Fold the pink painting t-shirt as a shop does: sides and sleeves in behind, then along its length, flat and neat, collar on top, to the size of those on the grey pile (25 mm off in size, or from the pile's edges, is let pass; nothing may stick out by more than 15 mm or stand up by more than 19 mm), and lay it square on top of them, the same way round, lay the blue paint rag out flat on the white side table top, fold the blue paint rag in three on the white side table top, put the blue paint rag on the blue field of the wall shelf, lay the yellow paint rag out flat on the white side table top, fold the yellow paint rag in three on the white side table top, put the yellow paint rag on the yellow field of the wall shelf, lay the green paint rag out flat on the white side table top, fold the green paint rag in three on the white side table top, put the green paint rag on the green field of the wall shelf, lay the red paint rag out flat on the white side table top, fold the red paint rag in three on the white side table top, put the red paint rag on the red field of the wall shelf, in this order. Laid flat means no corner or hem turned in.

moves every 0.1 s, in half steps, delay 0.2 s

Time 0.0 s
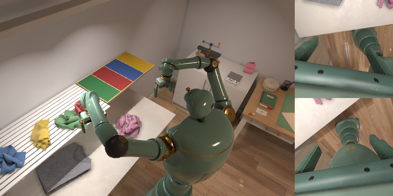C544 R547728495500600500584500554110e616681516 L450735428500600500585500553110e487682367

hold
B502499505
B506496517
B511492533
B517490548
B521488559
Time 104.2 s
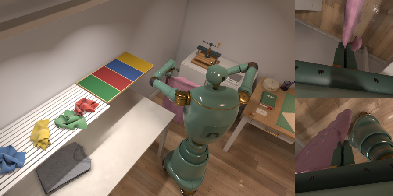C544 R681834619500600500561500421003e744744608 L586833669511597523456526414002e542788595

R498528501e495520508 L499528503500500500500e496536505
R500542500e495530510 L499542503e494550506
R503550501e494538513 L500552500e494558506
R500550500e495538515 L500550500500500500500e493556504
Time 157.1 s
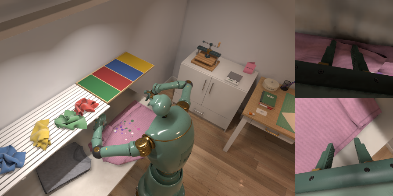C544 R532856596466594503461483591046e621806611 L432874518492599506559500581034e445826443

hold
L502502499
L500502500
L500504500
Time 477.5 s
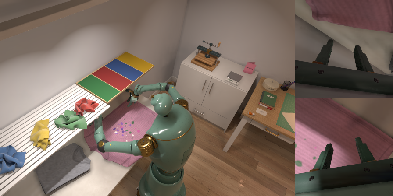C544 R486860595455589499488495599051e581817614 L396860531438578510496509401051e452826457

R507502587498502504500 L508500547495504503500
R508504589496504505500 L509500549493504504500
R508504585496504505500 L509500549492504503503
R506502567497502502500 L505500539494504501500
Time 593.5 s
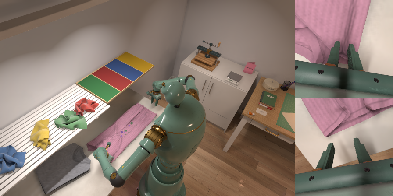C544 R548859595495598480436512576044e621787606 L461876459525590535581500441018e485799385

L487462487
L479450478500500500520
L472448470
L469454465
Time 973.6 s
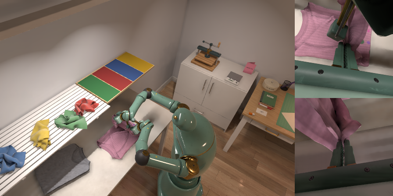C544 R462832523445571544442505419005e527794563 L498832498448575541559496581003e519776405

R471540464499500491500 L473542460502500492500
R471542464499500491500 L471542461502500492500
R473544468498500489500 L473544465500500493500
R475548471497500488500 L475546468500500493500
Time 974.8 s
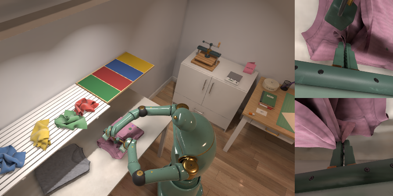C544 R445863504468585542443517420005e518811527 L480863478465583542558484580003e517799387

hold
hold
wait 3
R501500497498500501500 L502500499497500499500
R495510489492500505500 L496510490489502502500
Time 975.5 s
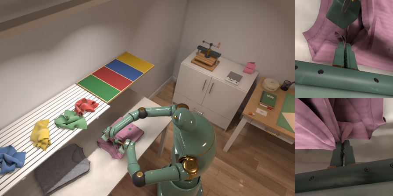C544 R444865503468586541443517419005e518811525 L480865477466584543558483580003e517801386

R488520481482500513500 L491520482482502504500
R486524478477500517500 L489526479476500508500
R487522480479500515514 L487526480476500508515
R491514482484500512512 L490514485483500506513e497488518
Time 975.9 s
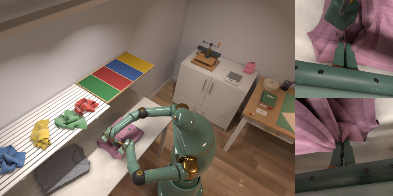C544 R442868500463587533442507419005e519813527 L478868474464587535559492580003e516800388

R492504486489500509517 L492504484489500505512
R490496485491500508500 L491496482492500505500
R487496480489500509500 L487494480492500505508
R480496472489500509503 L480494472492500505500
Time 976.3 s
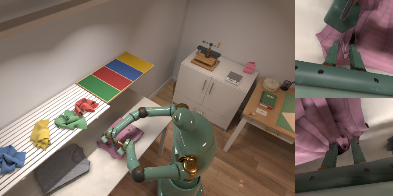C544 R440871496456586524442493419030e519815530 L476871471460589525559504581031e516798392

R476496465488500507500 L476496465493500507500
R476494461490500506500 L474494462493500507500
R477486463493500507505 L477488463493500504505
R489464471 L486466471
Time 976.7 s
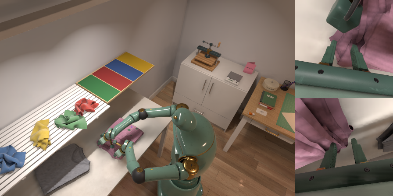C544 R435870489451585516442482420033e519816524 L470870463456588519559512580033e516797389

R507442484499498503506 L501444483498498501506
R529428501e494466546 L526428500
R546430516500500500500 L542426514
R534454517 L532452513
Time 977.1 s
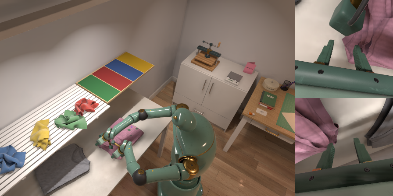C544 R434861485448584515444479420044e519813522 L470861459455588517558515580044e517792386

R513484506 L513484506
hold
R500500500
hold
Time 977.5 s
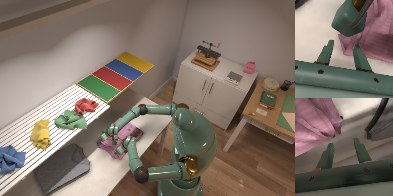C544 R440853487448584515443479420044e518808531 L475853461455588517558515580044e519785385

B496495498
B489486496
B482477493
B476469490
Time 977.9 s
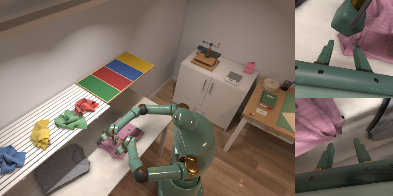C544 R442854490449585515443480420044e521808534 L476853464455588517559514580044e520785389

B471464488
B469461488
B470462488
B472464489
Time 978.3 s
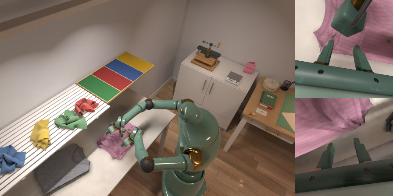C544 R454853509449585517441480422044e532808547 L488853481456588518561515578044e528785402

B476469490
B482477493
B490487496
hold
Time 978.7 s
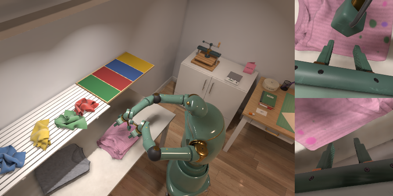C544 R467853528450584518438479424044e547808565 L500853500456588519563515576044e538785420

hold
hold
hold
hold
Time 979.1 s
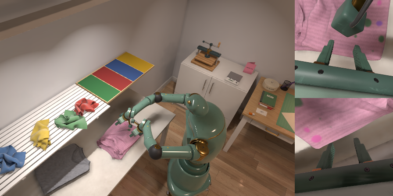C544 R468854530450585518438480424044e550808569 L501853502456588520564515576044e540785423

hold
R508502509501498497505 L507502512502500499505
R517504523502498496508 L515506528502498499508
R523512537503498493500 L524512546503496501500
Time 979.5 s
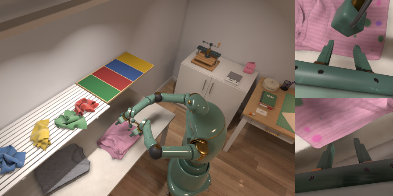C544 R469853530450585518438480424044e550808569 L502853502456588520564514576047e540785423

R528518549504496491506 L530516559504496500506
R531518554504494491500 L534518566505496497500
R533516553504494491505 L532518567505496497505
R533516553504494491500 L532518567504496500500
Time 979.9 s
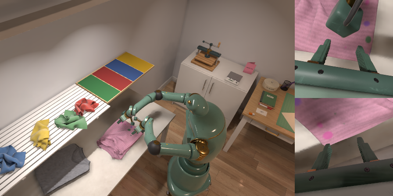C544 R475857541454587519440486422058e553810580 L508857515457588521561511578058e538787435

R532516551505496490503 L532518563504496500503
R525512541504496491500 L526512550504496500500
R516508525 L518506533504498500500
R508504514501500497500 L510502515
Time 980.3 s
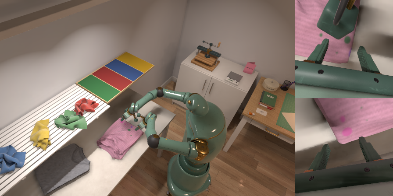C544 R481860551460589520442492419066e556811590 L514861528457587522559508580066e539790447

R503500505501500497500 L503500505
hold
hold
R502498499
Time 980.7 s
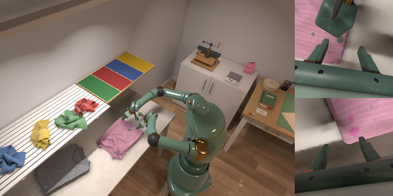C544 R482861553461590520442493419066e557811591 L515861530457587523559507581066e539790449

hold
hold
R502498499
hold
R503498501
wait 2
R500508500500500500503 L497508499500500500503
R497520502500500500497 L496520500500500500497
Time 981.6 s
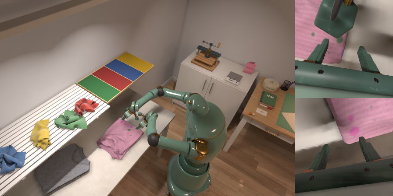C544 R482861553461590520442493419066e557811591 L515861530457587523559507581066e539790449

R496534505 L492532503
R495544508501500502493 L490542504500498500495
R497550507 L490546504
R498546504 L495546503
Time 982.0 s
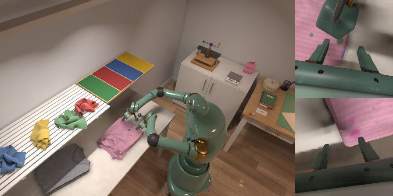C544 R481867554461590520442493419062e557815591 L514866531457587523559507581062e538795450

R500534500 L498536501
R501522497500500500491 L499524498500500500491e500510504
R499512494 L500512496
R497506492500500500491 L497504492500500500491
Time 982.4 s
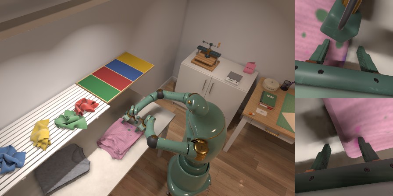C544 R481875555461590520442493419062e558819590 L512875531457587523558507581062e538801452

R495506492 L494504490
R495506492500500500491 L495504492502500499491
R494504490 L495504492
R495504492501500497491 L495504492499500498490
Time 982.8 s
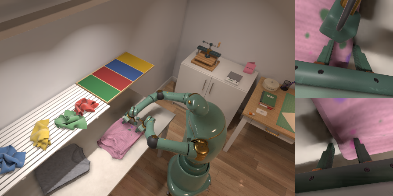C544 R480876553460590520442493419044e557819588 L512876530457587523558508581044e538800451

R495506492 L494504490499500498500
R495506492500500500490 L494504490500500500490
R495506492500500500500 L494504490500500500490
R495506492502500499491 L493504488499500498491
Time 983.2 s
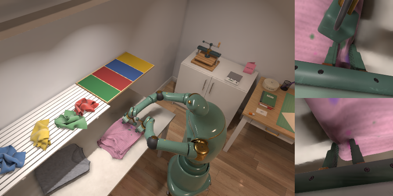C544 R479876551461590520442493419026e556819586 L511876528457587523558508581026e538800449

R494506490501500497491 L493504488501500497491
R493506493499500498496 L494506490501500497497
R495502496 L496502493
R499498498500500500495 L498498497
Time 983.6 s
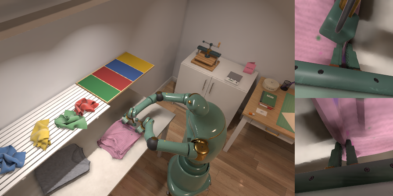C544 R478876549461590521442493419011e555819583 L509875526457587524558507581009e538800447

R500496500 L499494498
R498494501 L500492500
R498494501
hold
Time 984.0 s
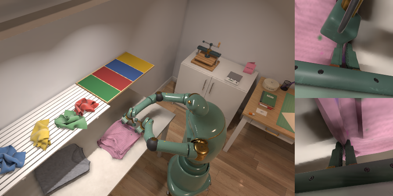C544 R477875549461590520442493419008e555819583 L509874526457587524558507581009e538800446

hold
hold
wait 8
R507492503 L508494505
R516482507 L517484508499500503500
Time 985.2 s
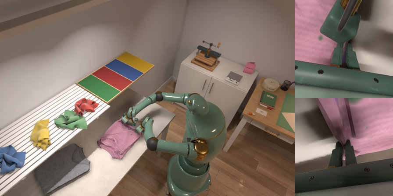C544 R477875549461590520442493419008e555819583 L509874526457587523558507581008e538799446

R525470513501500502500e508480532 L529470513
R534460517 L538462516501500502500
R536454520503500501500 L541458517
R534454521503500501500 L541458517501500502500
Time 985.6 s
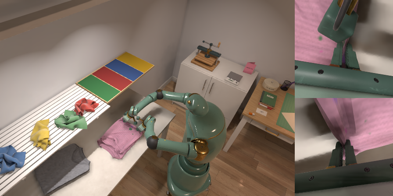C544 R481870551460589521442493419007e556817587 L513869528456587523558508581008e538797448

R533456522501500502500 L539458518501500502500
R532458520501500502500 L538462519501502502500
R526466515 L531468516
R518476510 L521476511501500502500
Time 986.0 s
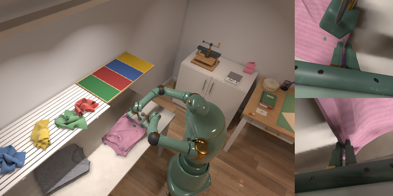C544 R489859556458588522443493418007e560810598 L522860532455586525559508581008e539788451

R508486505 L512488504
hold
L502498499
R500498500501500502500
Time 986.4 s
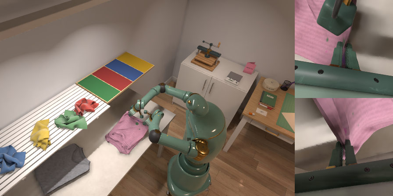C544 R491856557459588522442493419007e562809600 L525857534454585525559508581008e540786453

hold
hold
hold
B499499500
B498496499
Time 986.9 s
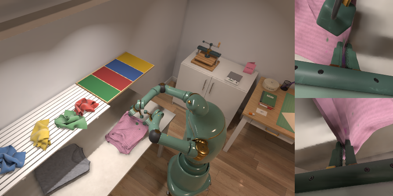C544 R491856557458588522442493419007e562808600 L525856534454585525559508581008e540786453

B495491498
B490484496
B486477494
B483471493
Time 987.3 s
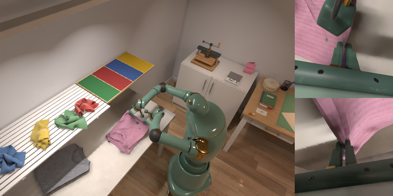C544 R494856561459588523442494419007e565809604 L528857538455585525559507580008e543786457

B480466493
B478463492
B476459490
B474456490
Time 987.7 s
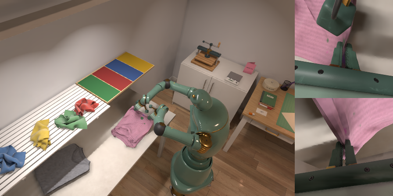C544 R504856576459588523440493420007e574808615 L537857552455585526561508579008e549786468

B474455490
B474455490
B474456490
B475459490
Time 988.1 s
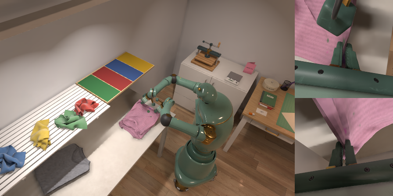C544 R520856598460588524438493422007e590809635 L552856573456585528563508577008e561786489

B477462491
B480466492
B483471494
B487477495
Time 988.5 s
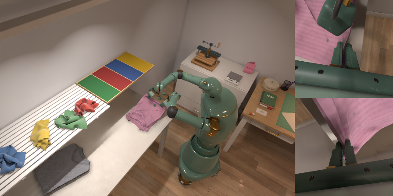C544 R535856618460588525436493424007e607809653 L567856593456585529565508575008e574786508

B490483496
B494490497
hold
hold
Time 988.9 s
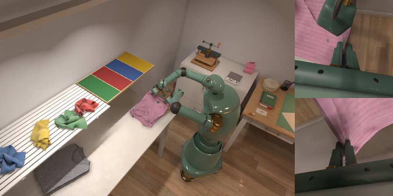C544 R544856629461588526435493425007e618809665 L575856603457585529566508574008e582786520

hold
hold
R504486502 L506486501
R506472501501498502500 L507472503501498502500
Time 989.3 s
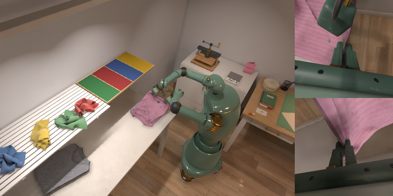C544 R544856629461588526435493425007e618809665 L575857603457585529566508574008e582786521

R508454502503496505500 L510456505502496503500
R510442505503496505500 L514444508503496505500
R510436505505496504500 L515436509505494504500
R509434504505494504500 L515434509504494502500
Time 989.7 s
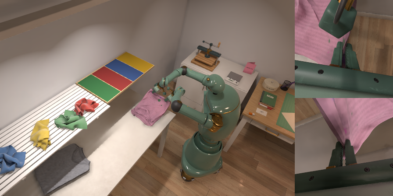C544 R545848630458587526437493423007e619804667 L576848604454584530564508576008e583780521

R511436503503494505500 L516434511502496503500
R512436504503496505500 L516432511503496505500
R513436506503496505500 L515432509503494505500
R514434503505496504500 L512432509505494504500
